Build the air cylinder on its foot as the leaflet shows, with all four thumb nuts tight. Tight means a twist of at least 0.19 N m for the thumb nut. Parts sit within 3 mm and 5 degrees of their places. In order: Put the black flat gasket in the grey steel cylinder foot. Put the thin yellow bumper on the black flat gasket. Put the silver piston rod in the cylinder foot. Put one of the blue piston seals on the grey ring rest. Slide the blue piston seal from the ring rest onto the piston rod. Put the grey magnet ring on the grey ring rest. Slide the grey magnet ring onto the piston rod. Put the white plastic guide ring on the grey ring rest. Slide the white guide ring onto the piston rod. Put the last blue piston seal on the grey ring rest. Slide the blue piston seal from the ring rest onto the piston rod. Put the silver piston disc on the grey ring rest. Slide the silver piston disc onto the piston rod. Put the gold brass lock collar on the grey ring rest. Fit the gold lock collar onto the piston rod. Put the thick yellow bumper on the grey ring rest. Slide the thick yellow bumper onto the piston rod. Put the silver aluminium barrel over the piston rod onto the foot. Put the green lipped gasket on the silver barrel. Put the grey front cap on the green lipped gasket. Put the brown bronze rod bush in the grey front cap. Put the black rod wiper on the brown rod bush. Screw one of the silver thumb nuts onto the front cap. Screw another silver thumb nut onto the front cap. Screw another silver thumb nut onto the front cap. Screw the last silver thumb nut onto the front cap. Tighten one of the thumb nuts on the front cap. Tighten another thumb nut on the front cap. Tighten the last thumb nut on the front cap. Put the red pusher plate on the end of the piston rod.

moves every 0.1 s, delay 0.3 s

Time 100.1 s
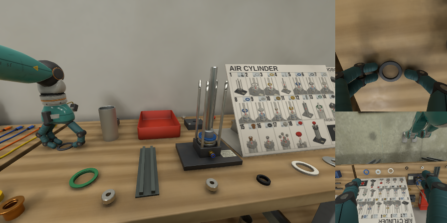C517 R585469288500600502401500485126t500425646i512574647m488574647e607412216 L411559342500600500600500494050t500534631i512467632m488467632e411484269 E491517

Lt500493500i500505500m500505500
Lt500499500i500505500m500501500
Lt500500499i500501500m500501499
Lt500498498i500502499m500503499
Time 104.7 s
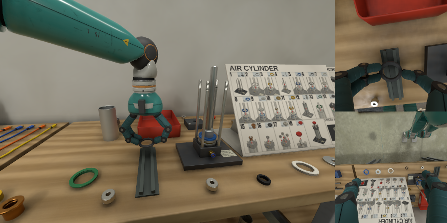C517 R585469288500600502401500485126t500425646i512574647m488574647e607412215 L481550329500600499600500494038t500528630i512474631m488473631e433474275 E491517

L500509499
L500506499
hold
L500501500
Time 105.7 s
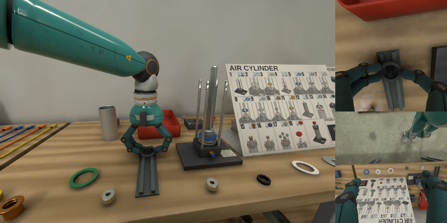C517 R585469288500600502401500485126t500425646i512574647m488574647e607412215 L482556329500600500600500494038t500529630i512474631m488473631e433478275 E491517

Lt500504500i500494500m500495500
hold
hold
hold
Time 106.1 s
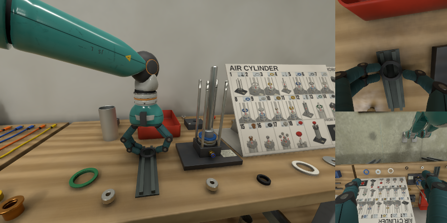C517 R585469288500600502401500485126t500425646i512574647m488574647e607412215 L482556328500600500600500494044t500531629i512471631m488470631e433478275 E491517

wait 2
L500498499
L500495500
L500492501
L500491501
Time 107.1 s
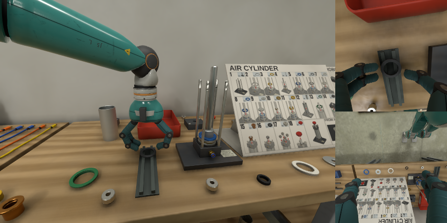C517 R585469288500600502401500485126t500425646i512574647m488574647e607412215 L482552329500600500600500494048t500533630i512468630m488468631e433475275 E491517

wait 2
Lt500502502i500498502m500498502
Lt500510510i500489510m500489510
Lt500524516i500474516m500474515
Lt500531514i500470514m500469513
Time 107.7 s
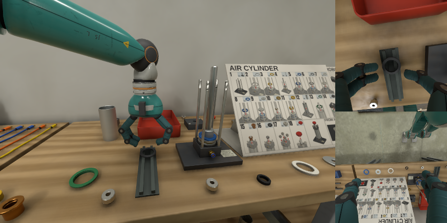C517 R585469288500600502401500485126t500425646i512574647m488574647e607412215 L481549329500600500600500494048t500533630i512468631m488468631e432474275 E491517

Lt500527506i500475506m500475506
Lt500517500
Lt500510498i500491499m500492499
Lt500505499
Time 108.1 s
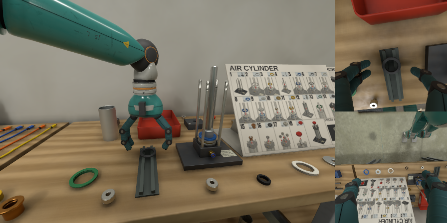C517 R585469288500600502401500485126t500425646i512574647m488574647e607412215 L481549329500600500600500494106t500562647i512438647m488438647e432474275 E491517

hold
Lm500498500
Lm500499500
hold
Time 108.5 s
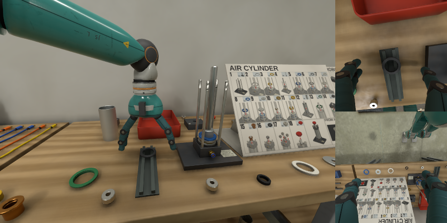C517 R585469288500600502401500485126t500425646i512574647m488574647e607412215 L481549329500600500600500494126t500575645i512426646m488427646e432474275 E491517

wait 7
L500497498511498502500t500491500i500509500m500509500
L500495496522496505500t500488500i500512500m500512500
L500494494526495505500t500489500i500511500m500511500
L501496494526495505500t500492500i500511500m500511500
L502496495526495506500t500493500i500511500m500511500
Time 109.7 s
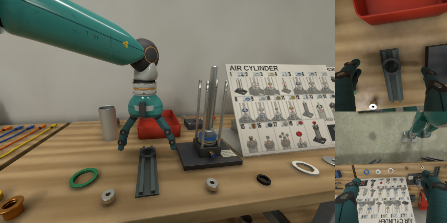C517 R585469288500600502401500485126t500425646i512574647m488574647e607412215 L481549328497599511600503497121t500570646i512431647m488432647e427469275 E491517

L502496495525495507500t500494500i500511500m500511500
L502496496525495507500t500494500i500511500m500511500
L502497498525495507500t500493500i500511500m500511500
L501498500526495508500t500493500i500511500m500511500
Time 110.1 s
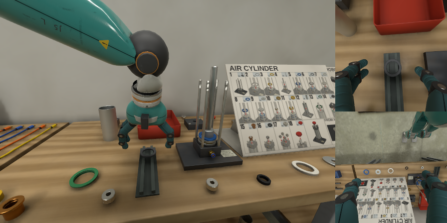C517 R585469288500600502401500485126t500425646i512574647m488574647e607412215 L481547327487587547599511507096t500559646i512446647m488446647e427463274 E491517

L501499502525495509500t500492500i500505500m500505500
L501505503519496507500t500491500i500505500m500505500
L500509502513497505500t500491500
L500507501t500502500i500501500m500501500
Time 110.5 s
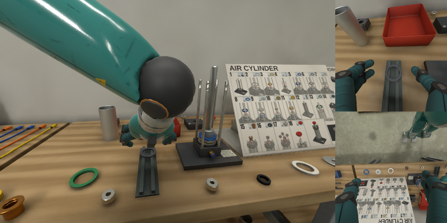C517 R585469288500600502401500485126t500425646i512574647m488574647e607412215 L482545327474561575597518519075t500551646i512458647m488459647e438467276 E491517

L500503501502499501500t500495499i500508499m500507499
Lt500497500i500501500m500501500
hold
Lt500497500
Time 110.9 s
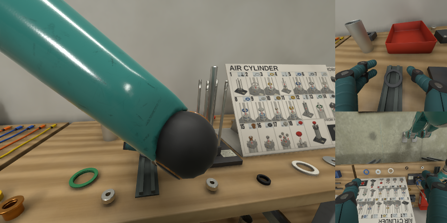C517 R585469288500600502401500485126t500425646i512574647m488574647e607412215 L482547328468547582595520526066t500545646i512461647m488461647e443472276 E491517

L501504499i500499500
L501508498
L501510498500501499500
L500508499
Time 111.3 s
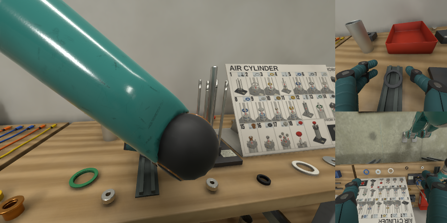C517 R585469288500600502401500485126t500425646i512574647m488574647e607412215 L482548328467547582594520526059t500539646i512463647m488463647e443472276 E491517

L500507499500500500500
L500507499
L500507499
L500506499
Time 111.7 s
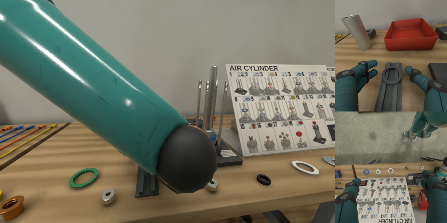C517 R585469288500600502401500485126t500425646i512574647m488574647e607412215 L482551327468547582595519525059t500539646i512463647m488463647e444475276 E491517

hold
hold
hold
Lt500490500m500509501
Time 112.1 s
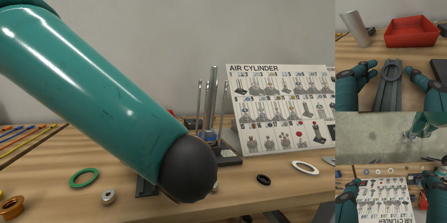C517 R585469288500600502401500485126t500425646i512574647m488574647e607412215 L482554327468547582595520526059t500539646i512463647m488463647e444477276 E491517

hold
Lm500509500
Lm500510500
Lt500498499m500510499
Lt500496499
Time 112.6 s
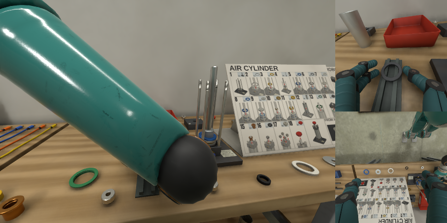C517 R585469288500600502401500485126t500425646i512574647m488574647e607412215 L482554327468547582595520526048t500531646i512463647m488470648e444477276 E491517

Lt500494498
Lt500491498
Lt500490498
Lt500489498
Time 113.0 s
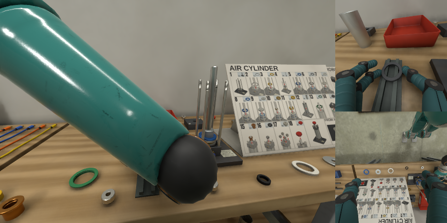C517 R585469288500600502401500485126t500425646i512574647m488574647e607412215 L482554327468547582595520526046t500531646i512463647m488473648e444477276 E491517

hold
hold
L500496500e502494500
L500492500
